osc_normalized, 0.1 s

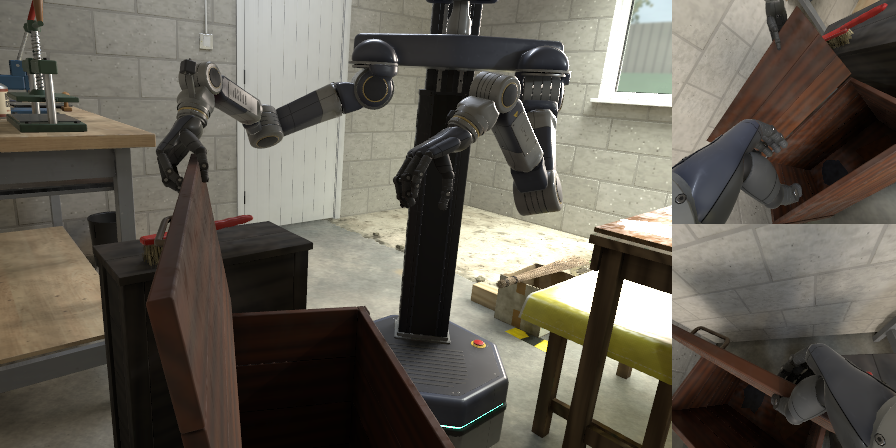R 554 -496 316, 38 62 -68, 49 -76 -42, 16, tips 16 30 123, 22 61 124, 4 62 124, -12 61 121, -28 63 109. L 535 -73 307, 22 1 -97, -35 93 -7, 57, tips 15 -11 124, 20 -82 126, 4 -83 125, -13 -83 122, -28 -85 109. Camera 1421 -123 505, -95 -12 -27, -14 99 5

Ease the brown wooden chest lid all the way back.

[0.003, 0.001, 0.009, 0.015, -0.005, 0.006, 0.97, -0.002, -0.019, 0.013, 0.000, 0.000, 0.000, 0.000, 0.000, 0.000, 0.000, 0.000, 0.000, 0.000, 0.000, 0.000, 0.000, 0.000, 0.000, 0.000, 0.000, 0.000, -0.19, 0.000, 0.000, 0.000, 0.000, 0.000, 0.000, 0.000, 0.000, 0.000, 0.000, 0.000, 0.000, 0.000, 0.000, 0.000]
